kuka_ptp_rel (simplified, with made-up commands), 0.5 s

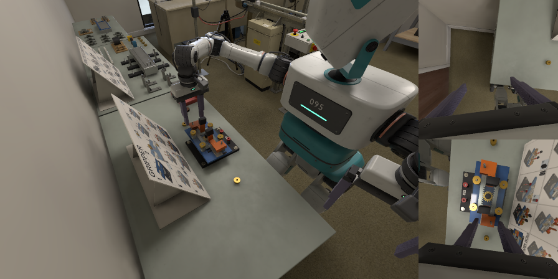R joints 110 58 -90 101 104 -104 -44, 439 -304 122, 0 0 -100, 100 -2 0, 57. L joints 136 62 -100 112 -58 110 -113, 346 293 207, 0 0 -100, 23 -97 0, 128. Torso joints 265. Base. Camera 684 266 651, -32 -60 -73, -85 52 -5

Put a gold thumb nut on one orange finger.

R: PTP_REL {A1 8.61, A2 -7.23, A3 -2.56, A4 -3.70, A5 7.04, A6 -2.15, A7 6.28}
R: GRIP(35.7)
L: PTP_REL {A1 0.05, A2 -0.09, A3 0.03, A4 -0.20, A5 0.06, A6 0.11, A7 -0.06}
SET_torso({t1 -1.1})
